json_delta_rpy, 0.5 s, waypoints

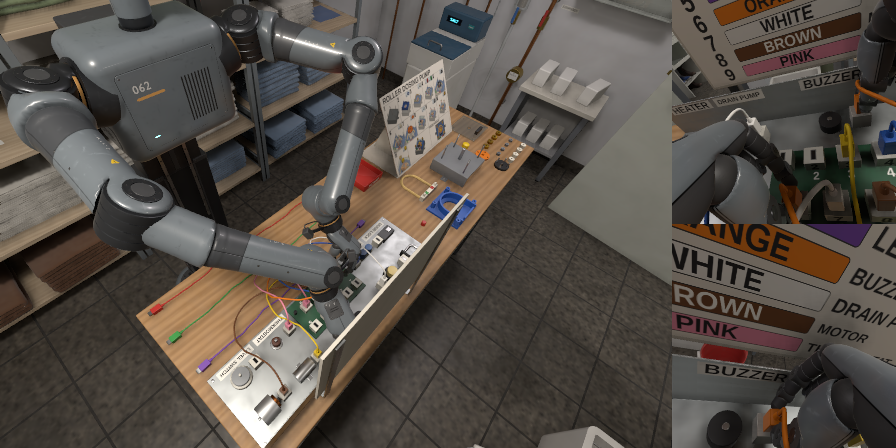R 666 -1 61, 7 23 -97, 90 -43 -4, 1, tips 13 35 123, 25 60 125, 6 44 68, -13 42 60. L 546 105 54, 5 -28 -96, -90 -43 8, 3, tips 10 -31 123, 24 -57 124, 6 -45 63, -14 -42 56. Base. Camera 791 -278 858, -36 49 -79, 75 66 8

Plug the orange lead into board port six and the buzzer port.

{"right": {"position": {"x": -6.1, "y": -6.7, "z": 39.1}, "rotation": {"roll": -0.2, "pitch": 0.1, "yaw": 0.1}, "grip": 0.15, "thumb": {"thumb_x": 5.4, "thumb_y": -9.9, "thumb_z": 1.0}, "index": {"index_x": 0.6, "index_y": 5.5, "index_z": -0.1}, "middle": {"middle_x": 0.0, "middle_y": 0.0, "middle_z": 6.0}, "ring": {"ring_x": 0.0, "ring_y": -2.0, "ring_z": 7.0}}, "left": {"position": {"x": -0.5, "y": 3.0, "z": 31.9}, "rotation": {"roll": 0.2, "pitch": -0.1, "yaw": -0.1}, "grip": 0.10, "thumb": {"thumb_x": 2.1, "thumb_y": 3.4, "thumb_z": 0.0}, "index": {"index_x": 0.2, "index_y": -5.0, "index_z": 0.3}, "middle": {"middle_x": 0.0, "middle_y": 1.0, "middle_z": 4.0}, "ring": {"ring_x": 0.0, "ring_y": 1.0, "ring_z": 4.0}}, "base": {"forward": 0.4, "left": 0.0, "turn_left": 0.0}}
